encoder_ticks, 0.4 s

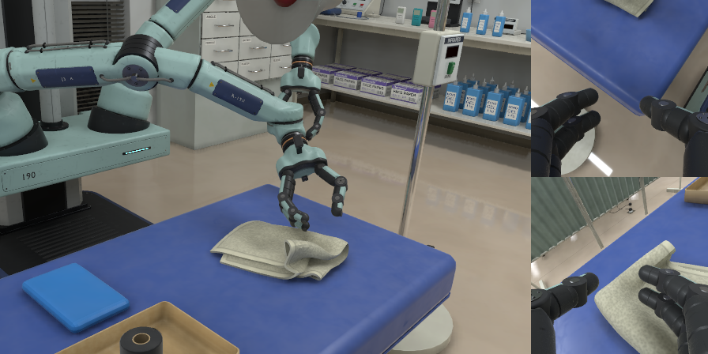R joints -35 86 9 44 -118 86 -163, 814 134 97, 75 -44 -49, -63 -70 -34, 48, tips 0 -37 176, 15 33 178, -15 35 178. L joints 85 25 62 111 -23 49 2, 519 421 155, 34 -43 -84, -77 -64 1, 49, tips 0 36 176, 15 -35 178, -15 -35 178. Torso joints 153. Camera 1395 -732 569, -60 71 -36, 74 66 7
1644,3029,2148,2551,709,3023,193,48,0,-37,176,15,33,178,-15,35,178,3010,2328,2756,3309,1785,2611,2075,49,0,36,176,15,-35,178,-15,-35,178,153

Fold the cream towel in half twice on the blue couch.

1703,2904,2238,2735,719,3062,471,50,0,-37,176,15,36,178,-15,36,178,3009,2328,2756,3309,1785,2610,2076,49,0,36,176,15,-35,178,-15,-35,178,153
